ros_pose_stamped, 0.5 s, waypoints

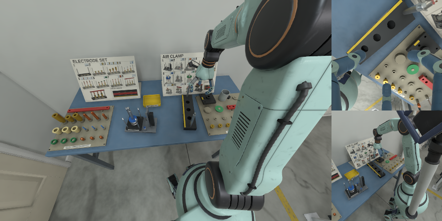R 396 -194 1073, 0 1 -100, -12 -99 -1, 80, tips 0 -48 147, 41 24 146, -41 24 147. Base. Head -24 54. Camera 39 180 1520, 53 -24 -81, -41 -91 0
pose: {position: {x: 0.3961, y: -0.1942, z: 1.0735}, orientation: {x: -0.998, y: 0.058, z: 0.000, w: 0.005}}
gripper: {position: 0.0796}
thumb: {thumb_x: 0.0000, thumb_y: -0.0482, thumb_z: 0.1469}
index: {index_x: 0.0414, index_y: 0.0239, index_z: 0.1464}
middle: {middle_x: -0.0411, middle_y: 0.0239, middle_z: 0.1467}
base: {forward: 0.0000, left: 0.0000, turn_left: 0.000}
head: {pan: -0.419, tilt: 0.948}

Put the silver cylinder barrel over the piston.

pose: {position: {x: 0.3864, y: -0.3791, z: 1.0355}, orientation: {x: -0.967, y: 0.254, z: -0.011, w: 0.003}}
gripper: {position: 0.0802}
thumb: {thumb_x: 0.0000, thumb_y: -0.0484, thumb_z: 0.1469}
index: {index_x: 0.0417, index_y: 0.0240, index_z: 0.1464}
middle: {middle_x: -0.0414, middle_y: 0.0240, middle_z: 0.1468}
